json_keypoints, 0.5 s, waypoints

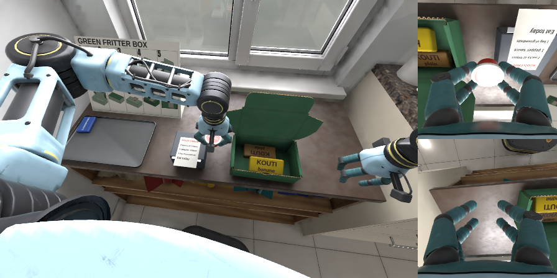R 410 -314 872, 9 1 -100, -10 99 0, 34, tips 18 -25 131, 19 25 131, -19 25 131, -19 -25 131. L 422 97 865, 17 4 -98, -18 98 1, 34, tips 19 26 130, 19 -25 130, -19 -25 130, -19 27 130. Base. Head 17 56. Camera 121 20 1321, 53 17 -83, 29 -96 0
{"right": {"points": [399.6, -314.6, 991.8, 412.6, -340.7, 872.4, 407.0, -287.2, 872.2], "thumb": [18.5, -25.1, 131.0], "index": [18.6, 24.8, 130.7], "middle": [-18.6, 24.7, 131.2], "ring": [-18.6, -25.1, 131.3]}, "left": {"points": [401.3, 92.6, 982.9, 416.6, 124.0, 865.0, 426.4, 70.7, 864.5], "thumb": [19.0, 25.7, 129.8], "index": [18.6, -24.7, 129.6], "middle": [-18.6, -25.0, 130.3], "ring": [-18.6, 26.5, 130.0]}, "base": [0.0, 0.0, 0.000], "head": [0.299, 0.979]}

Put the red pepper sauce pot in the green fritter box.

{"right": {"points": [399.1, -314.7, 991.1, 412.2, -340.7, 871.6, 406.6, -287.1, 871.5], "index": [18.6, 25.2, 130.8], "middle": [-18.6, 25.3, 131.4], "ring": [-18.6, -25.2, 131.4]}, "left": {"points": [442.9, -43.5, 972.4, 460.1, -20.6, 854.2, 466.6, -59.3, 854.2], "thumb": [18.4, 16.5, 127.6], "index": [19.6, -10.6, 126.6], "middle": [-17.6, -8.0, 125.3], "ring": [-17.6, 8.5, 125.0]}, "base": [-0.1, 0.0, 0.000]}
